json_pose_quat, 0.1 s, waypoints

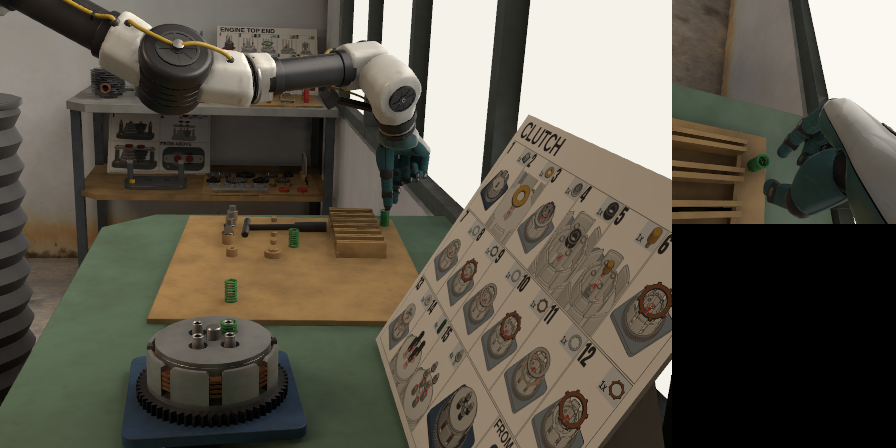R 474 -635 859, 0 0 -100, 97 23 0, 14, tips 15 26 125, 15 67 126, 7 43 74, -10 41 66, -21 39 59. Base. Camera -663 -1212 1175, 82 49 -28, 52 -85 4
{"arm": {"position": [0.474, -0.635, 0.859], "rotation": [0.000, 0.622, 0.783, -0.002], "gripper": 0.014, "thumb": [0.015, 0.026, 0.125], "index": [0.015, 0.067, 0.126], "middle": [0.007, 0.043, 0.074], "ring": [-0.010, 0.041, 0.066], "little": [-0.021, 0.039, 0.059]}, "base": [0.000, 0.000, 0.000]}

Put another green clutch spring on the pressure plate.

{"arm": {"position": [0.479, -0.624, 0.850], "thumb": [0.015, 0.026, 0.124], "middle": [0.006, 0.044, 0.073]}}
